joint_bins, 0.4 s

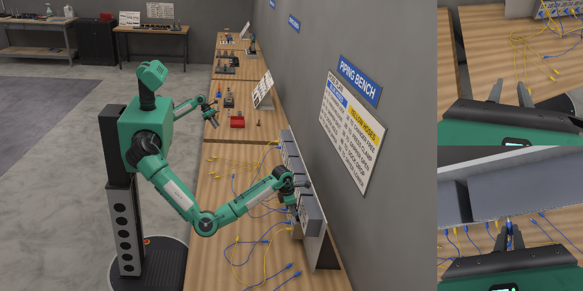R joints 50 28 -26 84 36 -100 21, 741 -313 233, 37 0 -93, -1 -100 0, 13. L joints -26 41 52 120 78 -89 -32, 382 554 219, 55 -27 -79, -44 -90 0, 33. Torso joints 733. Base. Camera 388 -1402 1184, 1 87 -50, 100 1 3

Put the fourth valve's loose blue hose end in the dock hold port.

132 125 126 119 126 132 125 0 128 128 127 128 128 128 128 76 128 128 128 128
